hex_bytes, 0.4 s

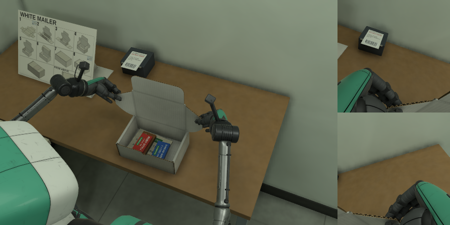R 54 914 740, -65 63 43, 69 24 69, 0, tips 15 37 124, 21 50 124, 4 54 125, -12 57 122, -28 51 109. L -238 912 864, 76 62 -19, -4 -24 -97, 0, tips 15 -38 124, 21 -50 124, 4 -54 125, -13 -58 122, -27 -51 109. Base. Camera 1094, -4 76 65, 100 6 0

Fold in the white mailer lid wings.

7DD6D98435AC82099DFFF8008008008008008008008008008077F37F98008008007C192784AA5A817671FFF800800800800800800800800800800800800800800800800800800
